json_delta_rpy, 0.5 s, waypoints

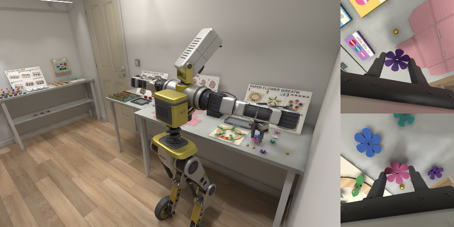R 374 -303 39, 0 0 -100, -34 -94 0, 52. L 305 610 82, 0 0 -100, -53 -85 0, 52. Base. Camera -666 -711 672, 58 70 -40, 76 -65 -4

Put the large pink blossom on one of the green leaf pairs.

{"right": {"position": {"x": 27.5, "y": 95.1, "z": 22.5}, "rotation": {"roll": 0.0, "pitch": 0.0, "yaw": 13.2}, "grip": 0.38}, "left": {"position": {"x": 0.1, "y": 0.1, "z": -0.2}, "grip": 0.38}}
